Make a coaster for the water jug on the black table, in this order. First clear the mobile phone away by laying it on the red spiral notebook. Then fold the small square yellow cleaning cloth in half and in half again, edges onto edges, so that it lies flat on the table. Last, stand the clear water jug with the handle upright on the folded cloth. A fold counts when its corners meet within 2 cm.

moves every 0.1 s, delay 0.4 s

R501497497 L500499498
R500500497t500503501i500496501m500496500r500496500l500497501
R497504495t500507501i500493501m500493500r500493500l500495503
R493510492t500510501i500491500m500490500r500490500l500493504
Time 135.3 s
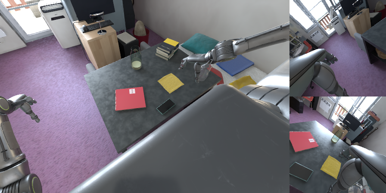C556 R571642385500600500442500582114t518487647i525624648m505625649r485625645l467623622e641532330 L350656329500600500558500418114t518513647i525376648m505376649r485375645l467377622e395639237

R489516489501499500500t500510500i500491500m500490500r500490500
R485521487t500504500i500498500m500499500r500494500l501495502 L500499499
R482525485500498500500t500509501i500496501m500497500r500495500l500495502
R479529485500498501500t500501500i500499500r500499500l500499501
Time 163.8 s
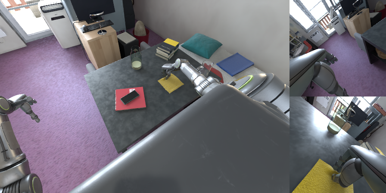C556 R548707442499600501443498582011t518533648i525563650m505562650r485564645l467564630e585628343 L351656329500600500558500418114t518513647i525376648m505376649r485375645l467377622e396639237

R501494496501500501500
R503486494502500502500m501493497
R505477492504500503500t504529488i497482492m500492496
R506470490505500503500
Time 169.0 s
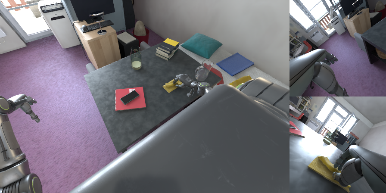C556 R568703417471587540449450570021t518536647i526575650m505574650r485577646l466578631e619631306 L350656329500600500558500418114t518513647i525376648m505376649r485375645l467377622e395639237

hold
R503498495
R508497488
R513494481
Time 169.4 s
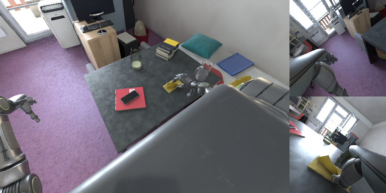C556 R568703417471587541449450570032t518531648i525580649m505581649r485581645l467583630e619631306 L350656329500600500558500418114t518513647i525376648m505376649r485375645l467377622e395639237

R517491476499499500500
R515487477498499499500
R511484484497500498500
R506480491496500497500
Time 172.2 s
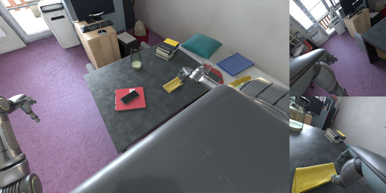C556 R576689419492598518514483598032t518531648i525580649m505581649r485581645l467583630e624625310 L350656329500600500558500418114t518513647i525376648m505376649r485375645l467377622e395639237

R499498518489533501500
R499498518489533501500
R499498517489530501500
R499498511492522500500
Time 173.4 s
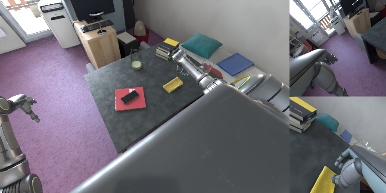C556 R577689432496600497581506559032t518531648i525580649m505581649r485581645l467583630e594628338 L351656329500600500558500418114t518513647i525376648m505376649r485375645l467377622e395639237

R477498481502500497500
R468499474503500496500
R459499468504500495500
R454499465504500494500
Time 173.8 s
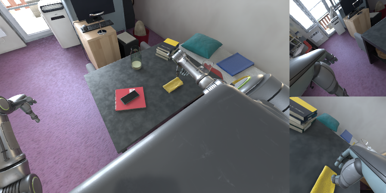C556 R575689431495600497580506559032t518531648i525580649m505581649r485581645l467583630e594628338 L350656329500600500558500418114t518513647i525376648m505376649r485375645l467377622e395639237

R454499464504500495500
R457499467504500495500
R466499473503500496500
R474499479502500497500
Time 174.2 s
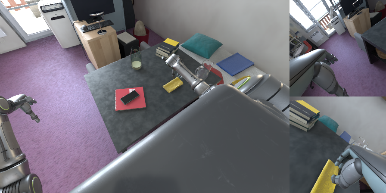C556 R565689423500600500580500559032t518531648i525580649m505581649r485581645l467583630e589634333 L350656329500600500558500418114t518513647i525376648m505376649r485375645l467377622e395639237

R485499487
R492499493
hold
hold
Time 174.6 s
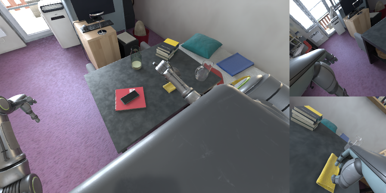C556 R553688414505600505580493559032t518531648i525580649m505581649r485581645l467583630e579643325 L351656329500600500558500418114t518513647i525376648m505376649r485375645l467377622e396639237

hold
R500507499
R501516499
R501528499500501500500
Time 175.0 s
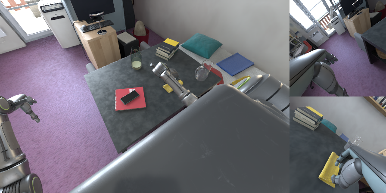C556 R550689412506600505580492559032t518531648i525580649m505581649r485581645l467583630e576645322 L351656329500600500558500418114t518513647i525376648m505376649r485375645l467377622e396639237

R501535500
R500536500
R500532499
R500525499
R500519498
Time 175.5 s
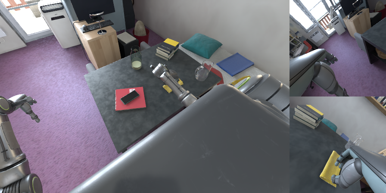C556 R550693412506600505580492559032t518531648i525580649m505581649r485581645l467583630e575646322 L351656329500600500558500418114t518513647i525376648m505376649r485375645l467377622e396639237

R500511498
hold
hold
hold
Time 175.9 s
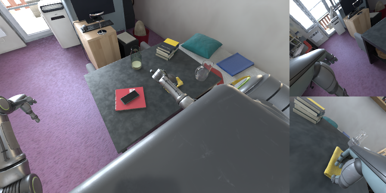C556 R550704412507600504581492559032t518531648i525580649m505581649r485581645l467583630e571647320 L351656329500600500558500418114t518513647i525376648m505376649r485375645l467377622e396639237

Rt500502500i500497500m500499500r500499500l500498500
Rt500505500i500494500m500496500r500495500l500495500
Rl500495500
Rt500504500i500493499m500496500r500495500l500495500
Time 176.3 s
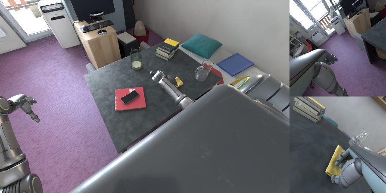C556 R550707412507600505581492559032t518531648i525580649m505581649r485581645l467583630e571648320 L351656329500600500558500418114t518513647i525376648m505376649r485375645l467377622e396639237

Rt500504500i500493499m500496500r500495500l500495500
Rt500504500m500496500r500495500l500495500
Rt500504500i500495500m500496501r500495500l501495500
Rt500504500i500495500m500496501r500495500l501495500
Rt500504500i500494500m500496500r500495500l500495500
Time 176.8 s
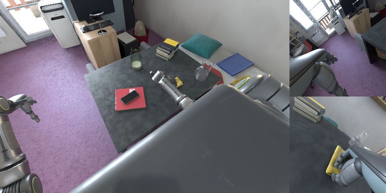C556 R550707413507600505581492558023t518536648i525576650m505577649r485576645l467578630e571648320 L351656329500600500558500418114t518513647i525376648m505376649r485375645l467377622e396639237

Rt500505500i500493500m500495500r500495500l500495500
Rt500505500i500493499m500495500r500495500l500495500
Rt500506500i500498499m500495500r500495500l500495500
Rt500507499m500494499r500495500l500495500
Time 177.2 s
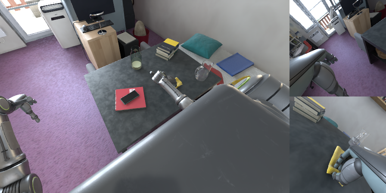C556 R550707413507600505581491558013t518540648i525570650m505572649r485570645l467571630e571648320 L351656329500600500558500418114t518513647i525376648m505376649r485375645l467377622e396639237

Rt500503499m500494500r500494500l500495500
Rt500505499i500496499m500499499r500498500l500499500
Rt502516495i499490497m500497498
R500503498t503528489i499484494m500494496
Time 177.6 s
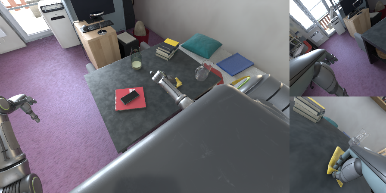C556 R551706413507600505581491558007t518543649i525568650m505568650r485564645l467564630e571648320 L351656329500600500558500418114t518513647i525376648m505376649r485375645l467377622e396639237

Rt504535485i498480492m500491496
R501501498
R503496500498500502500
R506488502496501505500m501490496r500499500
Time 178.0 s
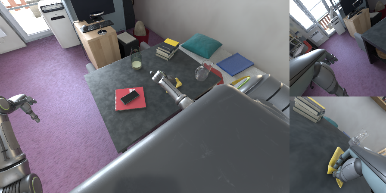C556 R550706413507600505581491559004t517545649i525568650m505566649r485560645l467561630e571648320 L351656329500600500558500418114t518513647i525376648m505376649r485375645l467377622e396639237

R509479504494501508500t505532485
R510472506493500510500
R509471505493500510500t505532485i500480492
R508474505494500509500
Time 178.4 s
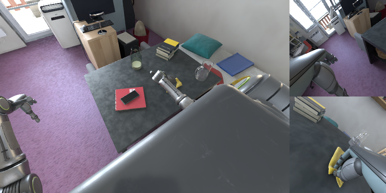C556 R551706413506600504581493559001t516548648i524567650m504566649r485560645l467562630e571648320 L351656329500600500558500418114t518513647i525376648m505376649r485375645l467377622e396639237

R505482503495500506500
hold
hold
hold
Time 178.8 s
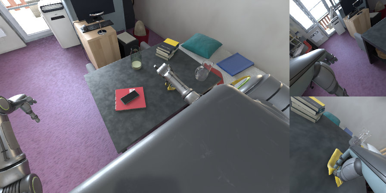C556 R553699414496600497581505558001t517548648i526567650m505566649r485559645l467562630e578643325 L351656329500600500558500418114t518513647i525376648m505376649r485375645l467377622e395639237

hold
R506497503498500503500
R513496508496501506500
R523495514493503511500
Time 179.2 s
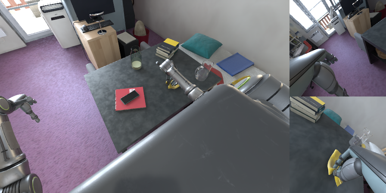C556 R554696415492599494581510558000t518548648i527567650m505565649r485559645l467562630e583640328 L351656329500600500558500418114t518513647i525376648m505376649r485375645l467377622e396639237

R530495519491504514500
R534496521490505516500
R534498522490505516500
R531502520491504515500
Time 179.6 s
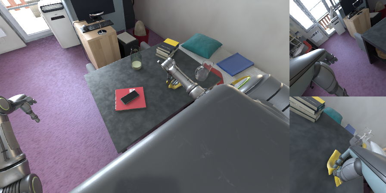C556 R556695416488599491581515557000t518548648i527567650m505565649r485559645l467562630e585638330 L351656329500600500558500418114t518513647i525376648m505376649r485375645l467377622e396639237

R527505517492502513500
R522507514494501511500
R519507511495501509500t504532485
R512505507
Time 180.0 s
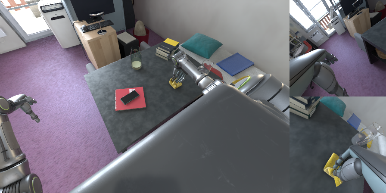C556 R565695422471594481579535550000t518548648i527566650m505565649r485559645l467562630e593628338 L350656329500600500558500418114t518513647i525376648m505376649r485375645l467377622e395639237

R507502503499500503500
hold
hold
hold
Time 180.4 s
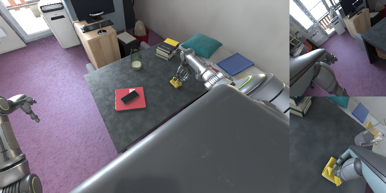C556 R572697427459588474575548546000t518548648i527566650m505565649r485559645l467562630e594621344 L350656329500600500558500418114t518513647i525376648m505376649r485375645l467377622e395639237

hold
R499503498
R498507497
R498511496
R498511496
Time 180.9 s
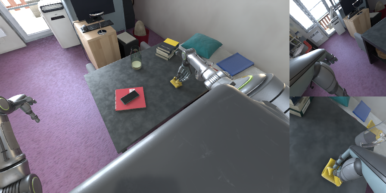C556 R573698428458587474574550546000t518548648i527566650m505565649r485559645l467562630e594620346 L350656329500600500558500418114t518513647i525376648m505376649r485375645l467377622e395639237

R499508497
hold
hold
hold
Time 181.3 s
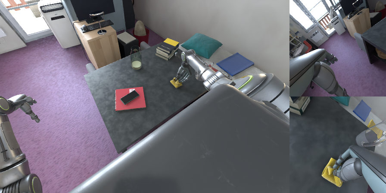C556 R572701427458587474574550546000t518548648i527566650m505565649r485559645l467562630e593621345 L350656329500600500558500418114t518513647i525376648m505376649r485375645l467377622e395639237

hold
Rt503528487i497484493m501493496r500501500l500501500
Rt502512494i497494496m500500498r500508500l499507500
Rt500494499i498506499m500509500r500511500l500512500
Rt501487501i499510500m500511501r500516501l500514500
Rt501485501i500510500m500510501r500509500l501510500
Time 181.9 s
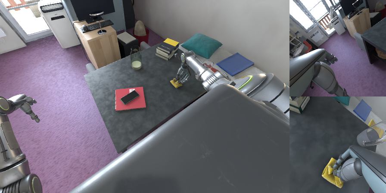C556 R572702427458587474574550546000t518548648i527566650m505565649r485559645l467562630e592621345 L350656329500600500558500418114t518513647i525376648m505376649r485375645l467377622e395639237

Rt501488501i500506500r500506499l501506500
Rt500496500i500501500m500501500
Rt500501500r500502500
R503497501501500499500
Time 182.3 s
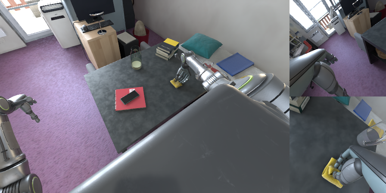C556 R572703427458587474574550546017t518540648i525574649m505575649r485574645l467576630e592621345 L350656329500600500558500418114t518513647i525376648m505376649r485375645l467377622e395639237

R508496504501500498500
R514495508502500496500
R519493511503500495500
R518487511505500492500
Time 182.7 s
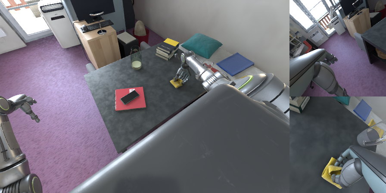C556 R572703427458587474574550546026t518534648i525577649m505577649r485577645l468579630e592622345 L350656329500600500558500418114t518513647i525376648m505376649r485375645l467377622e395639237

R513478509508500487500
R506472505510500485500
R500472502510500486500
R498478500507500489500
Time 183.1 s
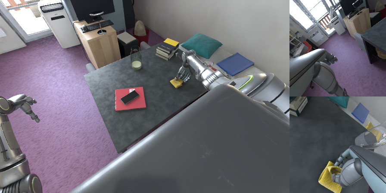C556 R577702430461589476576546547025t518534648i525577649m505577649r485577645l468579630e592620346 L350656329500600500558500418114t518513647i525376648m505376649r485375645l467377622e395639237

R498486499
hold
R499497499
hold
